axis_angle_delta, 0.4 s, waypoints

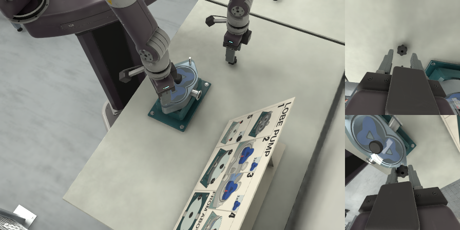R 371 76 156, 0 0 -100, 100 3 0, 32. L 253 375 57, 0 0 -100, 64 -77 0, 49. Base. Camera 852 -23 943, -46 11 -88, 38 92 -8

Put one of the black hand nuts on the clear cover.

right position: 0.1 0.0 -0.4; gripper: 0.0
left position: 0.0 0.0 0.0
base: 0.0 0.0 0.0
